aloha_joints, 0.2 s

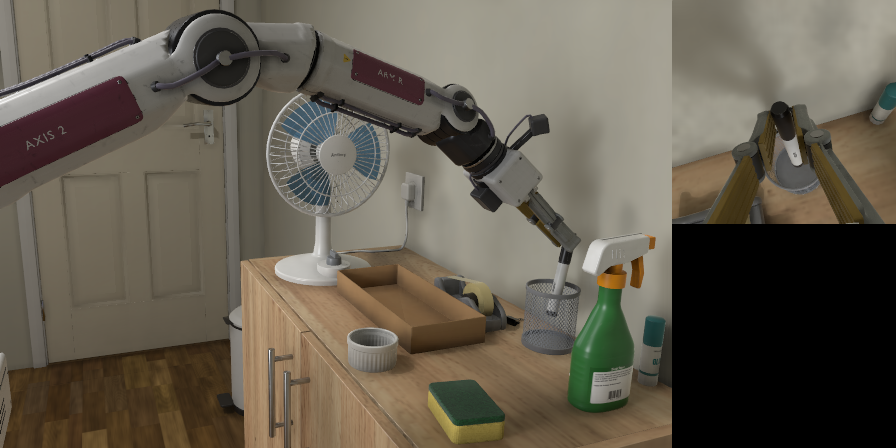R joints 83 58 49 -22 26 -151, 81 -888 179, -8 -74 -67, -99 11 0, 19. Camera -660 -223 409, 91 -36 -22, -36 -93 1
[1.450, 1.019, 0.863, -0.387, 0.460, -2.638, 0.13]

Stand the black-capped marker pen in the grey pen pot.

[1.451, 1.052, 0.899, -0.445, 0.397, -2.573, 0.00]
